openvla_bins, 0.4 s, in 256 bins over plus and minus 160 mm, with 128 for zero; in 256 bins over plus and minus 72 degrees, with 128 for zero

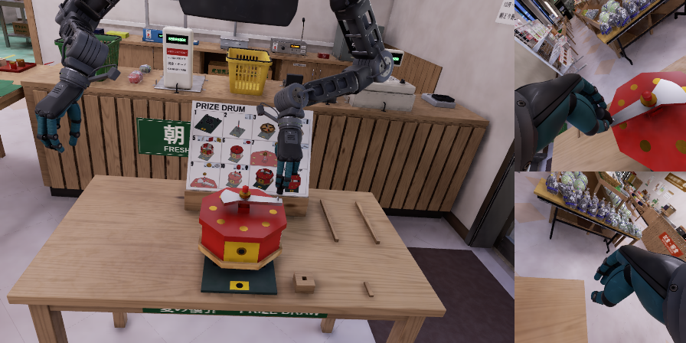R -450 -66 820, -10 88 47, -44 38 -81, 22, tips 15 29 124, 24 66 126, 7 65 125, -10 41 66. L 64 23 949, -10 88 46, -6 -47 88, 22, tips 15 -28 124, 24 -64 125, 6 -67 125, -10 -43 56. Base. Camera 1516, 10 -88 -47

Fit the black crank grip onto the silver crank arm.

128 128 128 128 128 128 58 128 128 128 128 128 128 128 128 128 128 128 128 127 130 126 128 128 128 19 128 128 128 128 128 128 128 128 128 128 128 128 128 128 128
